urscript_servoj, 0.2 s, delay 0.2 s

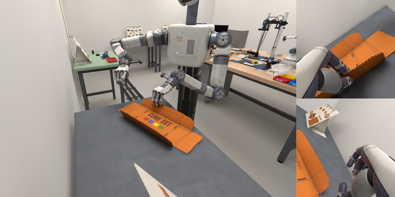R joints 63 69 -75 120 26 -28 56, 577 -200 1009, 46 24 -86, 76 39 52, 22, tips 17 21 107, 17 72 107, 6 43 74, -10 40 66, -21 39 60. L joints 14 6 -44 117 -11 -68 27, 498 -47 895, 35 -14 -93, -86 34 -38, 0, tips 16 -40 124, 22 -52 126, 5 -52 123, -12 -50 121, -27 -48 109. Torso joints 711. Camera 1233 313 1367, -77 -43 -47, -48 88 -1
servoj([1.0945, 1.2002, -1.3126, 2.0960, 0.4570, -0.4973, 0.9713]) # right
rq_move(197) # right
set_thumb([0.017, 0.021, 0.107]) # right
set_index([0.017, 0.072, 0.107]) # right
set_middle([0.006, 0.043, 0.074]) # right
set_ring([-0.010, 0.040, 0.066]) # right
set_little([-0.021, 0.039, 0.060]) # right
servoj([0.2370, 0.1020, -0.7642, 2.0350, -0.1878, -1.1931, 0.4657]) # left
rq_move(255) # left
set_thumb([0.016, -0.040, 0.124]) # left
set_index([0.022, -0.052, 0.126]) # left
set_middle([0.005, -0.052, 0.123]) # left
set_ring([-0.012, -0.050, 0.121]) # left
set_little([-0.027, -0.048, 0.109]) # left
set_torso([0.711])

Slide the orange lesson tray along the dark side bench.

servoj([1.0947, 1.2008, -1.3124, 2.0960, 0.4577, -0.4964, 0.9711]) # right
rq_move(195) # right
set_index([0.017, 0.072, 0.108]) # right
servoj([0.3417, -0.0636, -0.9614, 1.8473, -0.5252, -1.4011, 0.8262]) # left
set_thumb([0.019, -0.074, 0.106]) # left
set_index([0.018, -0.029, 0.115]) # left
set_middle([0.005, -0.046, 0.121]) # left
set_ring([-0.012, -0.047, 0.120]) # left
set_little([-0.028, -0.048, 0.109]) # left
